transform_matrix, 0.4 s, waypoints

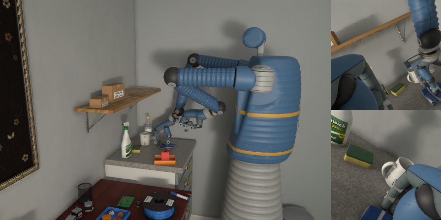R 720 -316 897, -2 0 -100, 99 -10 -2, 59, tips 26 32 198, 37 117 199, 7 117 200, -22 118 194. L 472 -77 1102, 37 -19 -91, -91 12 -40, 0, tips 36 -69 129, 32 -76 198, 11 -70 120, -18 -65 107. Camera 128 1709 1637, 26 -94 -21, -96 -27 0
right matrix: 0.097 0.995 -0.023 0.720 0.995 -0.097 0.000 -0.316 -0.002 -0.023 -1.000 0.897; gripper: 0.059; thumb: 0.026 0.032 0.198; index: 0.037 0.117 0.199; middle: 0.007 0.117 0.200; ring: -0.022 0.118 0.194
left matrix: -0.186 -0.909 0.374 0.472 -0.974 0.122 -0.190 -0.077 0.127 -0.400 -0.908 1.102; gripper: 0.000; thumb: 0.036 -0.069 0.129; index: 0.032 -0.076 0.198; middle: 0.011 -0.070 0.120; ring: -0.018 -0.065 0.107

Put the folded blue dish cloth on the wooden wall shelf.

right matrix: 0.097 0.995 -0.024 0.719 0.995 -0.097 0.000 -0.316 -0.003 -0.024 -1.000 0.893; gripper: 0.047; thumb: 0.026 0.041 0.198; index: 0.037 0.110 0.200; middle: 0.007 0.109 0.200; ring: -0.022 0.110 0.194
left thumb: 0.037 -0.070 0.128; index: 0.031 -0.077 0.198; middle: 0.010 -0.070 0.119; ring: -0.019 -0.064 0.107
